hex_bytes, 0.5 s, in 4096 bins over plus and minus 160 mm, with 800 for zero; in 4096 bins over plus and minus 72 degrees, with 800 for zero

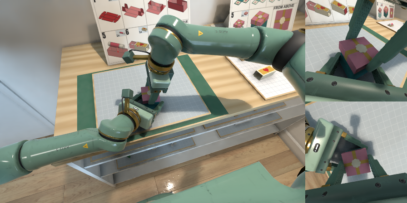R -8 391 314, -21 98 3, -16 -6 99, 58. L -6 438 317, 46 38 80, 87 0 -50, 74. Base. Camera 463, 0 82 58, 100 0 0

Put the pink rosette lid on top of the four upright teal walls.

7E17E989B8527FC8128487F78027FC800800800117800800800
